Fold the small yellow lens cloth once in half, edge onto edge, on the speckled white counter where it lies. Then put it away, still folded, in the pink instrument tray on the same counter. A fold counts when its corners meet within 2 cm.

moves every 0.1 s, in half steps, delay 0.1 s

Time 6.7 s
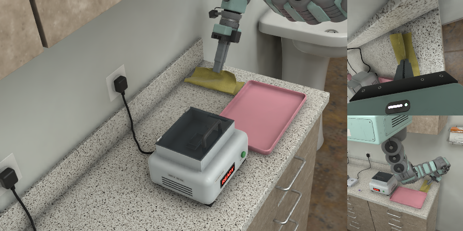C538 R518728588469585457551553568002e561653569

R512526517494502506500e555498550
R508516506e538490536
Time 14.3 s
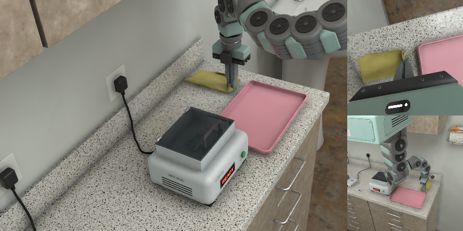C538 R529733576500600500584500446003e546655524

R504450493500508500500
R501456483500518500500
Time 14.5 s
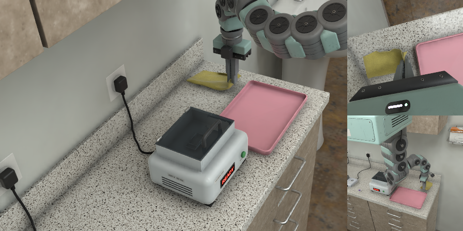C538 R530728575500600500583500444003e545653523

R502462479499528498500
R501466475499534498500e494486479
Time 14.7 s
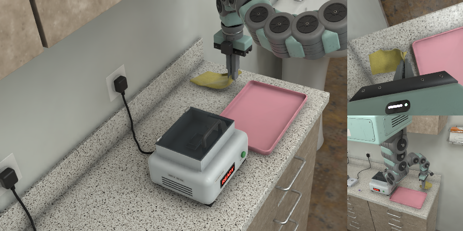C538 R530724573499600500578501438003e545650521

R499470475499534498500e495490476
R499478477500526500500
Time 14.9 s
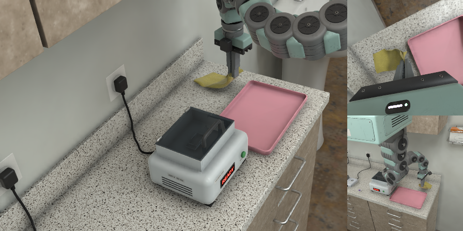C538 R530720571500600500570501429003e544649518

R499484484500518500500
hold
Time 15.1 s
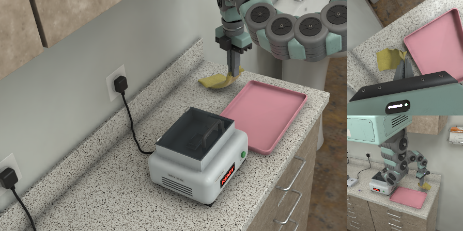C538 R530718568499600501564501423003e544648516

R501498498
R502500499
